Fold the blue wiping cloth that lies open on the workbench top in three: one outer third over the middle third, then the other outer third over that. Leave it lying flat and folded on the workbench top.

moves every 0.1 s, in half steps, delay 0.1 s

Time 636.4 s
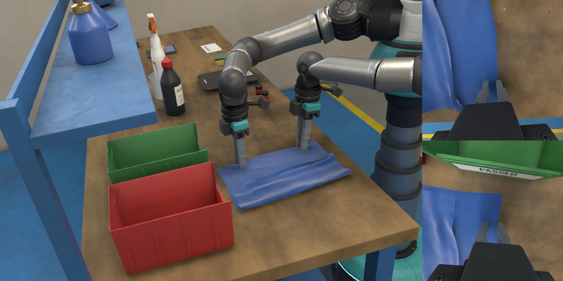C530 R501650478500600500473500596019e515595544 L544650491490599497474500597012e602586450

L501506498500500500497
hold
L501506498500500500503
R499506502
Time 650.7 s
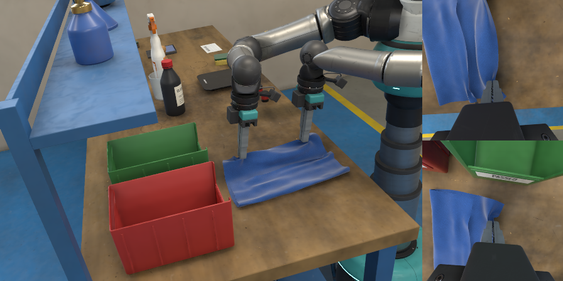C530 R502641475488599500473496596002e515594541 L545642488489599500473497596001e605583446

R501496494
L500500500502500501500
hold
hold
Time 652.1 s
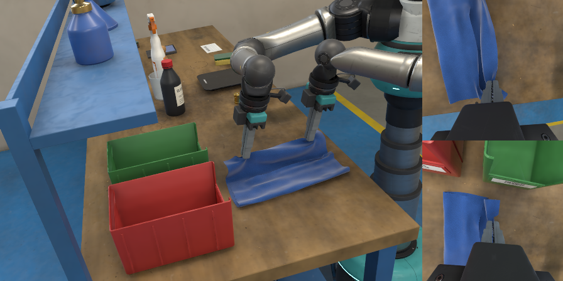C530 R504636466480597513474482595002e515591527 L547637480481598512474483595001e614583437

R506498472515498509500e511478443 L508500473515498509500
R507500475518498508500e515478445 L507500475517498510500
R507498475516498508500e517480444 L506498478517498510500
R506498477514498509500e517484453 L507500481515500507500
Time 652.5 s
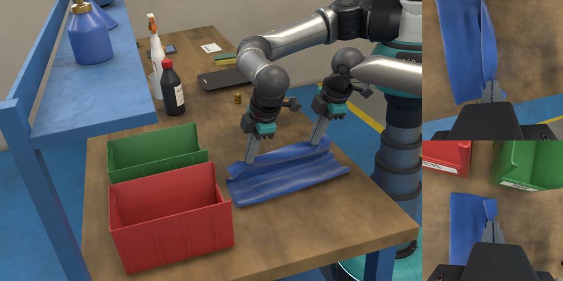C530 R506635461474594523474470592002e517586514 L549636475475594522475472592001e623588430

R505500485510498507500e514488465 L504500486511500505500
R501500494506500505500 L502500492
L501500498502500501500
R500500500500500500500
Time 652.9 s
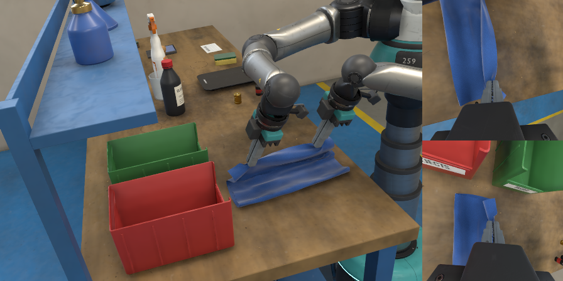C530 R507635457470590530475462589002e520583507 L550636472471591529476463590001e629591427

hold
hold
hold
R498500499 L501500498
R499500497e501492498
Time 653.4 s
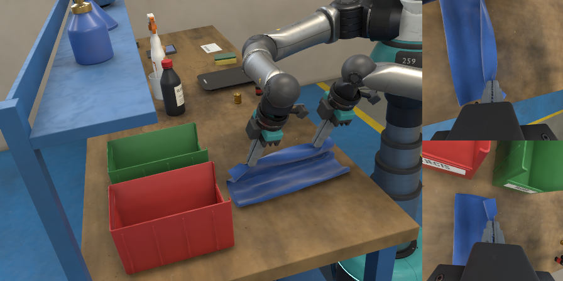C530 R507635457470590530475462589002e520583507 L550636472471591530476463590001e629591427

R500500496e501486494 L504500497
R500500496e501488494 L504502497
R499500497
hold
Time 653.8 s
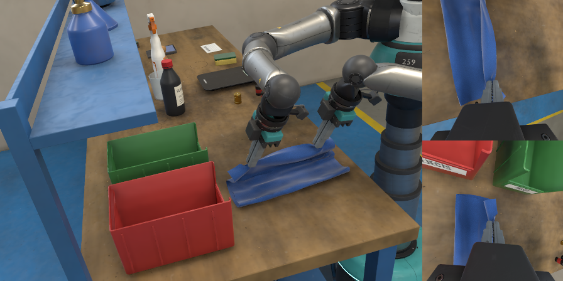C530 R507635457470590530475462589002e521582506 L550636471471591530476463590001e629591427

hold
hold
hold
R499502497508500502500 L502498496508500502500
R501500494514500504500e517490468 L504496491514500502500
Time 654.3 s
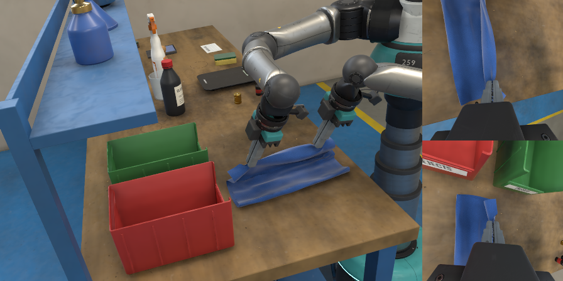C530 R506635456470590530475462589002e521581506 L550636471471591530476463590001e629591427

R503500488518498508500e525484456 L504498486518500504500
R503500488520498509500e530482450 L505500489522502504500
R503504488522498510500e536488446 L506502487524502505500
R502504486522498510500e541494446 L506500483524502505500
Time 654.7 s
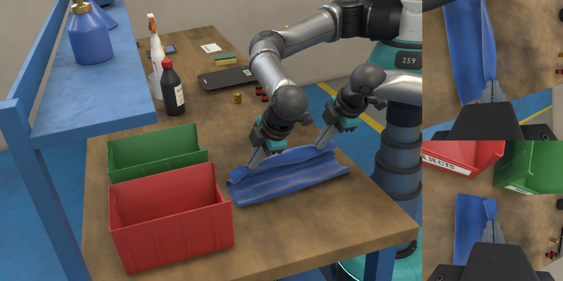C530 R507635455466585540476452584002e526579497 L551636469469587539477453585001e634595426

R502506486520498509500e544498448 L505502485522502504500
R501510487518498508500e545504450 L504508486521500503500
R501512489516498508500e543508460 L503510488518500504500
R502512492513496506500e534512470 L504512491514500504500
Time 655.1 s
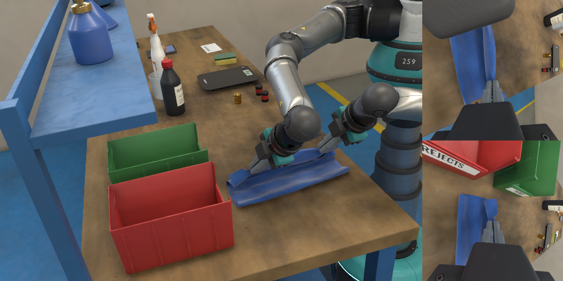C530 R507637452460575553480436574002e535578486 L552636466467577555479437575001e638600426

L503506495508500502500
hold
hold
hold
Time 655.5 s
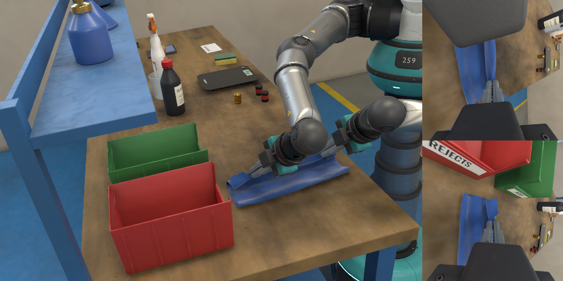C530 R508638451457570557480432570002e539580482 L552638464466572560480432570001e640603426

hold
hold
hold
R500502496 L502502496
R501506494499500502500 L503506495502502501500
